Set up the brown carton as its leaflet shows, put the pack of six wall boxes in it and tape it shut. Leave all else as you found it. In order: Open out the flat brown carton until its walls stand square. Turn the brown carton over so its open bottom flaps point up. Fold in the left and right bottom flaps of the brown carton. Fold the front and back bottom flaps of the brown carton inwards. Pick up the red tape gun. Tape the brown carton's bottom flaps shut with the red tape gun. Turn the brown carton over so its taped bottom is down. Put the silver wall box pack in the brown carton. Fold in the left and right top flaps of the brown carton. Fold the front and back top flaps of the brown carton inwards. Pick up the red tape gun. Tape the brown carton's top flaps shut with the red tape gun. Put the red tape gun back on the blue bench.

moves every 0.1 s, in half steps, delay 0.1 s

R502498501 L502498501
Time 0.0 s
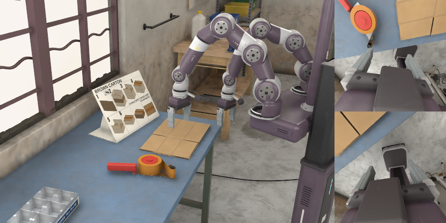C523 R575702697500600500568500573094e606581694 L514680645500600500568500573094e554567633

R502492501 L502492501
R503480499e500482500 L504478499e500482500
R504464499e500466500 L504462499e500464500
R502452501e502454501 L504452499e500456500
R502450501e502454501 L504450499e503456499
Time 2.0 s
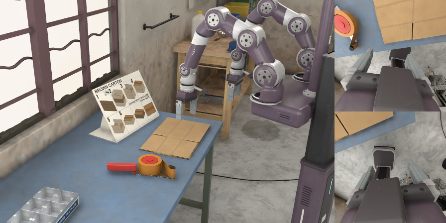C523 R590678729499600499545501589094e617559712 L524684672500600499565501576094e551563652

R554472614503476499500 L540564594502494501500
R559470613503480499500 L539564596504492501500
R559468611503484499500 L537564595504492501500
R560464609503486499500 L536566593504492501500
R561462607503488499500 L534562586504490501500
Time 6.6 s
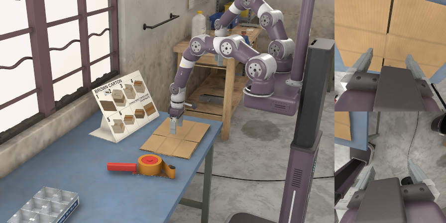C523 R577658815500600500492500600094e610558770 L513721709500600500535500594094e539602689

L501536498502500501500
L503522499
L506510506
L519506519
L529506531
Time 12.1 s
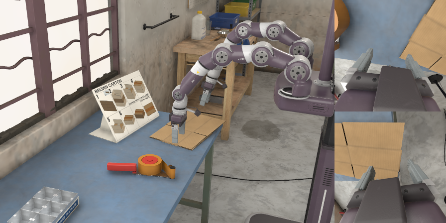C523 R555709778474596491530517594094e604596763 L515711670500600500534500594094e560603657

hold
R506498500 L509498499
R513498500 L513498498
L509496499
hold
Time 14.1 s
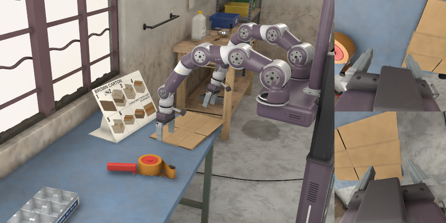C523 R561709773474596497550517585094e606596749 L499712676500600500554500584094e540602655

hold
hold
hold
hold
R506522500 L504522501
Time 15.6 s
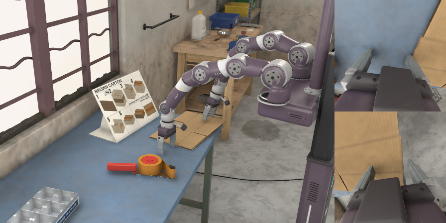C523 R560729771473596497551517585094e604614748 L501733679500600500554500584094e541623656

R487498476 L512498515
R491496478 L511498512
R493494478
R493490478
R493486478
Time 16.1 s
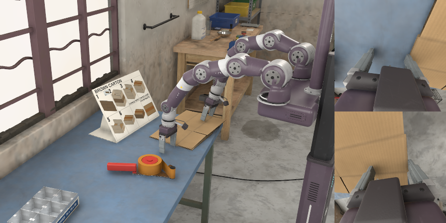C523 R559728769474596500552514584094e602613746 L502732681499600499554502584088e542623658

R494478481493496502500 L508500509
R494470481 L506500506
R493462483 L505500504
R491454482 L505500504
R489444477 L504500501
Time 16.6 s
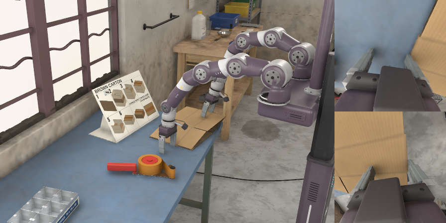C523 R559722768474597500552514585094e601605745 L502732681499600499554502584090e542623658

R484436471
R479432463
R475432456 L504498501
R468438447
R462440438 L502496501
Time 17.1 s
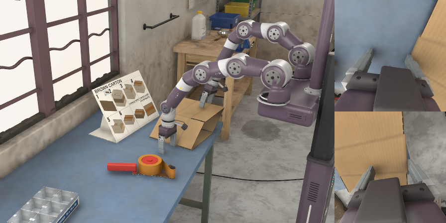C523 R554703761474596499551515585094e601589740 L502733680499600500554501584093e542623657

R459448433 L502494501505500498500
R460460431 L502492501510500495500
R460474431 L503490499513500492500
R460486431 L501486498516500491500
R464498439 L500486500517500489500
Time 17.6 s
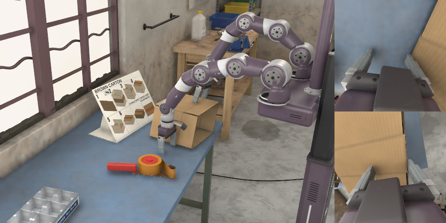C523 R544691746473596498551516584094e597579727 L502732680502600504554496584093e540622655

R469506447 L500488500517500489500
R473508455 L499490496516502491500
R478510461 L496486488513500492463
R480512466 L485480463508500494500
R483512469 L476472433
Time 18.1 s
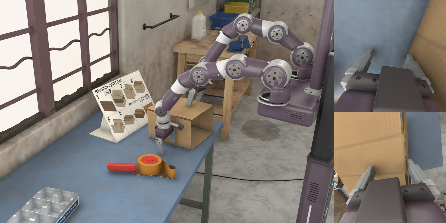C523 R534690730473596497551517584094e592581719 L501729679512597519553477582085e537622649

R479516463 L482462418497500503500
R473520457 L485450413489500507500
R472524452 L495448410485500507500
R473526450 L501448410484500509500
R473526455 L509454418487500508500
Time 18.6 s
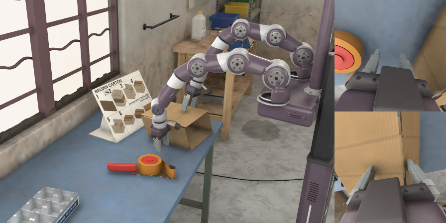C523 R528694720474596497551517585094e587586712 L496720659510598516553481582056e534608637

R479524463 L514462435490500505500
R491516478 L510478463493500502500
L506492489
hold
hold
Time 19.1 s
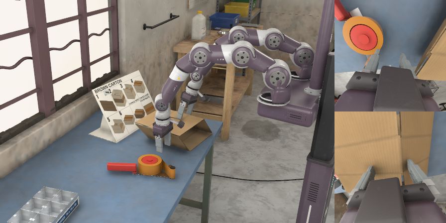C523 R522700711474596497551516585094e584593707 L497711643504600508554491584056e534596631

hold
hold
R502498501
R501498503 L504498501
hold
hold
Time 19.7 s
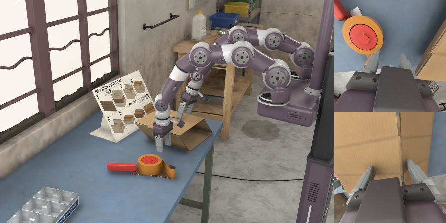C523 R522700711473596497550517585094e584593707 L497711643505600508554491584056e534596631

hold
R514480515 L537490460491478490500
R525460532 L575480424481456481500
R539450552 L593472443484458490500
R550450570 L596470484491472508500
R554458582 L581478528502492532500
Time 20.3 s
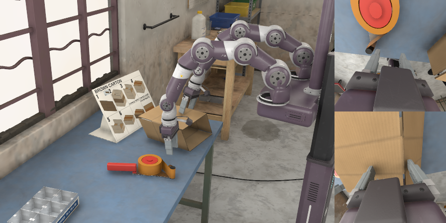C523 R525695716473596497550517585094e588585711 L507708633511599501535495593056e537589628

R555470586 L560488554509508554500
R556478585 L548494565515516562500
R555478580 L544498574521522562500
R549464567 L542498580524526561500
R546446556501500496462 L544498587525530557500
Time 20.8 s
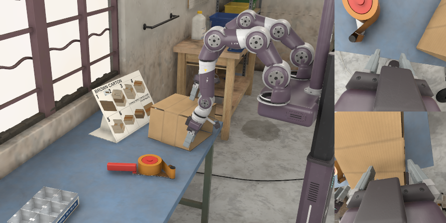C523 R539686738473596496550517585094e597575725 L525705644470595509536502593056e550582638

R572438537502500475500 L552502596527534556500
R602438518505500455500 L555504604530536555500
R618460502505506460500e513472494 L552502602526534555500e589606568
R620488490505512474500e532458494 L547500596522530560500
R599520483514514509500 L539496583513522566500
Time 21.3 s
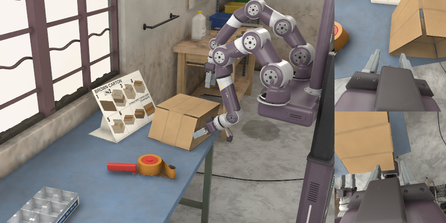C523 R562671748495600499554504584056e607562726 L539706673433558546562508578056e565606658

R565542482525510538500 L529496563505512565500
R539542484526506543500 L517496537500504557500
R520532486521504539500 L503494516495496545500
R510530489518502534500 L497494508493494538500
R508540488521502539500 L498496506494494530500
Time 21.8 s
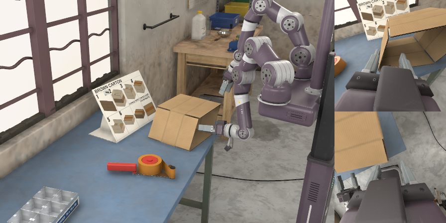C523 R578679745473595516560504580056e613559724 L545705688419517556558537572056e587629669

R510558484525502551500 L501496503497496516500
R508570482527506562500
R503576480524512567500
R499572478517514569500
R498562480510516569500
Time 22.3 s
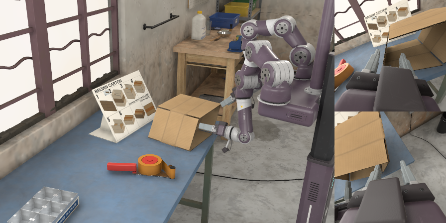C523 R579694742435567536559515579056e602595728 L545704689415505553548549573056e590634670

R496546486508516570500
R494528492508514570500e561640434
R497514497506512561500
R501500496504506533500e536552470
hold
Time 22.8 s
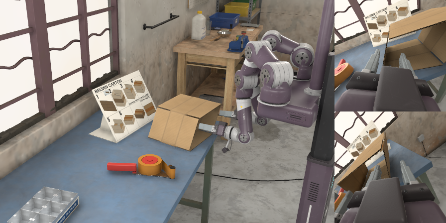C523 R577707739415507552549547573056e609637714 L545704689415505553548549573056e590634670

hold
R500500500498500499500 L501500498
hold
hold
hold
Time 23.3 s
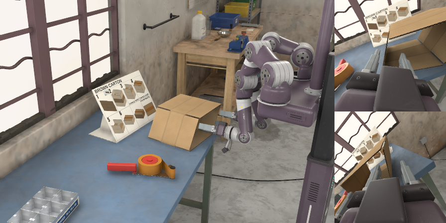C523 R577707739415504553548549573056e611639713 L545704689415505553548549573056e590634670

hold
R501500498
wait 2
R490496492505500498500 L483496494505500498500
R478492490510502495494e495488473 L465494492510502495494
R463492504508502494500e497486490 L453496507508502494500
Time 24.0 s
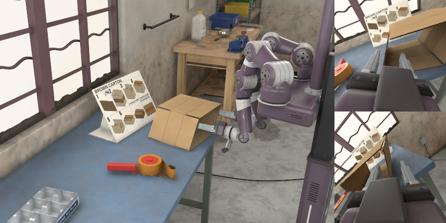C523 R576707739415504553548547574056e610639712 L543704689415505553549547574056e588634669

R452496522503500497485 L452498524503500497480
R454498531 L454498529
R460498531500500500464 L459496528500500500464
R475498517 L475498517
R490498505 L492498506
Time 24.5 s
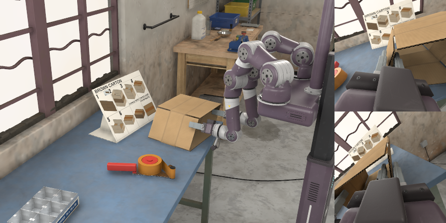C523 R564707744416504554550543575009e608636714 L530704694416505554550543575008e577633666

L499500502
R499498497 L498498499
R499486489511500491500 L498486489511502491500
R498472480522500484500 L495470477524502485500
R503466478528500480500 L501464473528500480500
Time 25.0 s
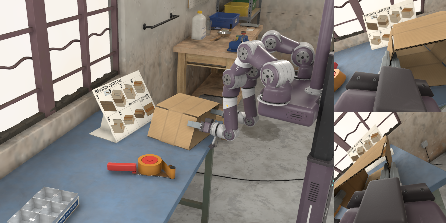C523 R562705744416505554551540576007e607634714 L528702694416505554551540576007e575631666

R510462478529500478500 L508464475529500478500
R515450482523496470500 L510450478523500470500
R514434484518492460500 L507432479516500459500
R513420487510480451500 L503422480513502450500
R514410490506470445500 L501418479514502441500
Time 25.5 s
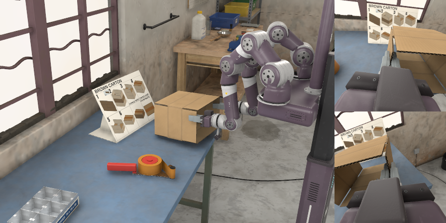C523 R565693739417518552554506584007e605615710 L529690688419518556557506582007e571611662

R512416489502466437500 L501424479512492434500
R508426488501466435500 L501434479510482434500
R509444486502470437500 L503450480507476437500
R509458486504470438500 L504464482502470437500
R505470487500472443500 L503476486495468441500
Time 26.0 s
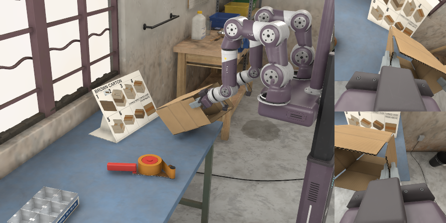C523 R568673735429564530522480595007e616567715 L530671682437558552539466586007e572569648

R504476489495476446500 L501482490487470445500
R503482492490482450500 L501486496480476449500
R501488498486490453500 L499490502474482453500
R497494501485496459500e492496506 L496496507473490457500e471486524
R496502501485500463500e493510502 L493502508471496461500e457502534
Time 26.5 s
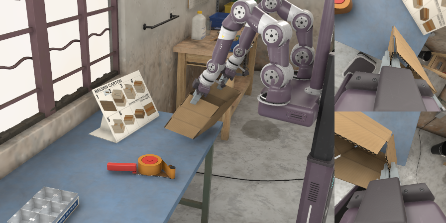C523 R569668733466593513493483598007e620553713 L531667680466590527499470596007e576554644

R494508500488500468500 L489510507474498466500
R494512500488502473500 L489516509476500471500
R496514499493506478500 L483518513483506475500
R499516496496512482500 L478518516488512479500
R510512489496518486500 L476514519490518486500
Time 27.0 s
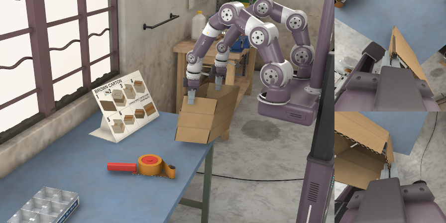C523 R567671733496600503493497600007e612560715 L528671683497600504493495600007e564559653

R520506484496524492500 L477508524490526492500
R529502476498530495500 L480502529490530499500
R534500469499534497500 L483498532490534503500
R535498465499538497500 L486498533492538506500
R533498467499540497500 L490500535491540508500
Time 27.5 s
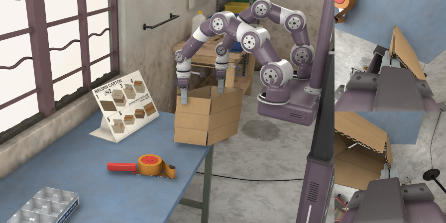C523 R572673728503600500519499598007e611561714 L521673690505600493519506598007e558570660

R530498468499542497500 L496500537491542508500
R527498471496544499500 L500500536492546506500
R526496473496548499500 L505500535494550506500
R526498473498550499500 L509500535496552507500
R527498471498554499500 L514498532500554506500
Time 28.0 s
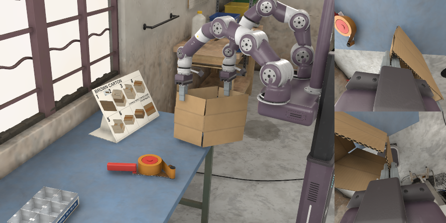C523 R579673721503600498555500584007e615557710 L520673699498599485554514583007e561575668

R527496471498556499500 L517498531501558504500
R528496467498560499500 L521498531501562503500
R528498467496562499500 L525498525501562503500
R527498465496564499500 L526498522501564503500
R525498464498560499500 L526496522504562501500
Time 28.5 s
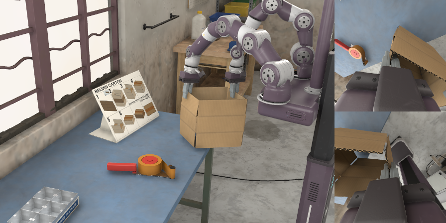C523 R586673712501600496593501536007e619554706 L525673708486598488592517536007e567574672

R516498478498536499500 L517498512504538501500
L508498503502512501500
R501498498496502499500 L500498500502502501500
hold
L500498500
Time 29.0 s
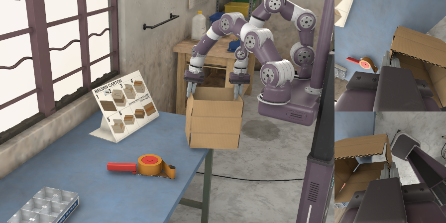C523 R590673708500600496600500507007e621553704 L529673711483598493598517507007e570572672

hold
L503498499504500501500
R503496497
hold
R501498496
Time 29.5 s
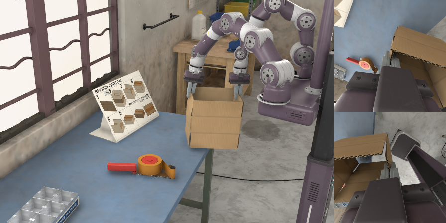C523 R590673708500600496600500507007e621553704 L529673711483598494598517508007e570571672

hold
hold
B501500500
B506504502
B516510506
B528517509
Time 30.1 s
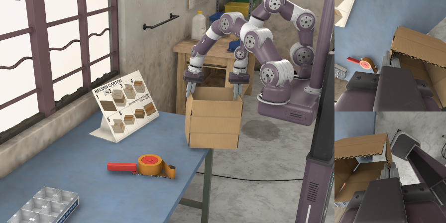C523 R588673707500600495600501508007e619553704 L527673711483598493598518508007e568572672

B538523512
B544528514
B549531516
B551532517
B550531516
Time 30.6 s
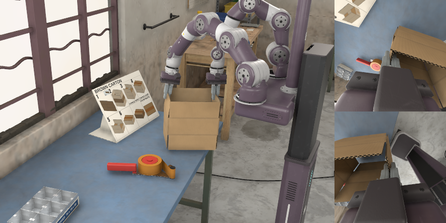C523 R557673704500600495599500513007e592553703 L496673704484598493598517513007e542572668

B546529515
R505496498 B539525513
B529519510
B519512506
B508504503
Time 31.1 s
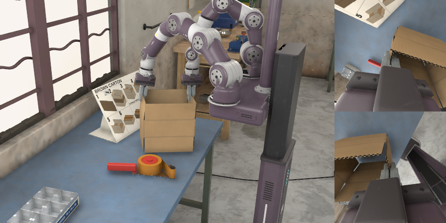C523 R529673699501600495598500518007e562553700 L467674697485599492597516518007e514571662

hold
hold
hold
hold
hold
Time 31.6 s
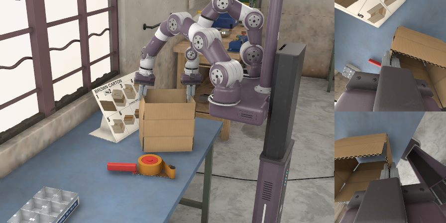C523 R529673700500600495598501518007e560553700 L468673697484598492597517518007e512571662

hold
hold
hold
R506500489 L506500489
R506504481 L506504481
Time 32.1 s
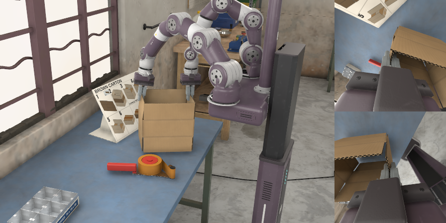C523 R529673699500600495598500518007e560553700 L467673696484598492597517518007e512571662

R506508481 L506508483
R506512487 L505512487
R504512495 L503512492
R503508499500500500537 L503510499498500499537
R503506499 L502506501
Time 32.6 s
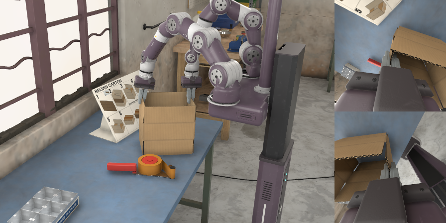C523 R529675696501600494598500518007e558554698 L468676693484598492597517518007e512571661

hold
R503500499
hold
hold
hold
hold
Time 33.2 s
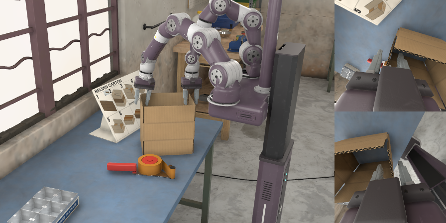C523 R530676696501600495598500518044e557555698 L468677693485598492597517518044e511572661

hold
R500498500
hold
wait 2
R503468499 L502468501
R503436499 L502436501
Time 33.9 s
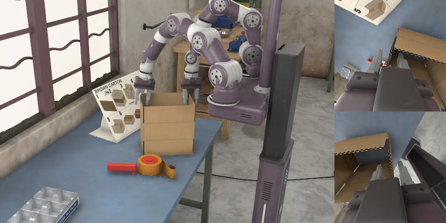C523 R529676696501600495598500518044e557555698 L468676693485598492597517518044e511572661

R503422497 L503420499
R503424497502496501540 L507424492500500500540
R503448499501472503540 L519458469501506504540
R503476499502448505535 L532494443504514508532
R504492499504438508500 L541512429506514506500
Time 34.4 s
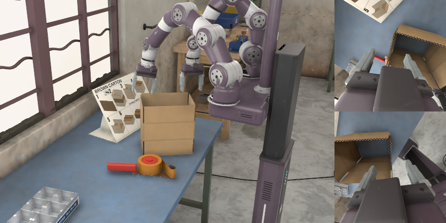C523 R530659696499600496595502532084e570545697 L471661689482598494597519515093e517560655

R510500497504436508500e509494499 L542516428505510504500
R514508496504438508500e503496499 L526508454502504501500
R516512497506436508500e504500499 L510502484
R515514499506438508500e499498497 Le500502500
R517516499506438508500e494496498 Le500504500
